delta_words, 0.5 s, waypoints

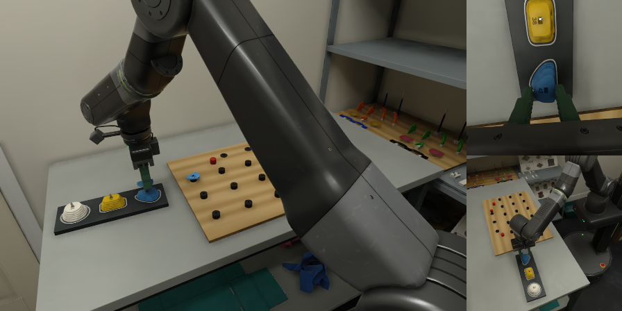R -235 453 627, 0 100 0, -37 -1 93, 31. Base. Camera 519, -1 52 85, 100 2 0

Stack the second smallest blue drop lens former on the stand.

R right 1 down 8 cw 1 close 5 B500500500
